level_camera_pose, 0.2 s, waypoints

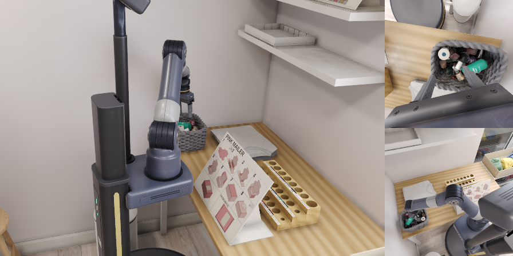R -3 830 1886, 10 99 -4, -69 10 72, 69. Base. Camera 1034, 2 44 90, 100 -4 0
R499707721510599496431510572069 B500500500

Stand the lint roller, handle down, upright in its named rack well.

R495712716514599494417515554056
